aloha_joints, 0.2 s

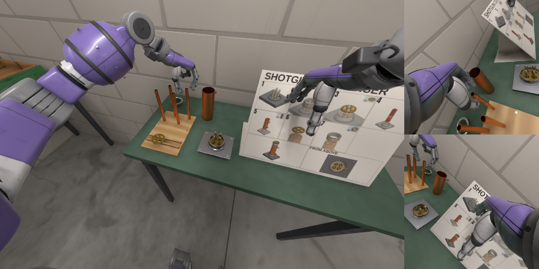R joints 126 55 -80 125 -108 80 -124, 487 -131 232, 0 0 -100, 97 26 0, 96, tips 15 -12 123, 21 106 124, 4 106 125, -13 107 122. L joints 97 50 -51 87 84 -71 -16, 604 217 173, 4 -3 -100, -71 71 -5, 31, tips 15 -22 125, 24 -68 125, 6 -68 125, -10 -40 66. Torso joints 395. Head 17 50. Camera 172 23 451, 62 19 -76, 29 -96 0
[1.694, 0.872, -0.896, 1.515, 1.474, -1.245, -0.273, 0.32, 0.015, -0.022, 0.125, 0.024, -0.068, 0.125, 0.006, -0.068, 0.125, -0.010, -0.040, 0.066, 2.203, 0.957, -1.393, 2.176, -1.881, 1.389, -2.162, 1.00, 0.015, -0.012, 0.123, 0.021, 0.106, 0.124, 0.004, 0.106, 0.125, -0.013, 0.107, 0.122, 0.395, 0.299, 0.867]

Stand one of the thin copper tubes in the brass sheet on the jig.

[1.694, 0.886, -0.929, 1.521, 1.483, -1.212, -0.275, 0.24, 0.015, -0.025, 0.125, 0.024, -0.064, 0.125, 0.006, -0.064, 0.125, -0.010, -0.040, 0.066, 2.204, 0.958, -1.392, 2.176, -1.879, 1.390, -2.163, 1.00, 0.015, -0.012, 0.123, 0.021, 0.106, 0.124, 0.004, 0.106, 0.125, -0.013, 0.107, 0.122, 0.394, 0.299, 0.866]
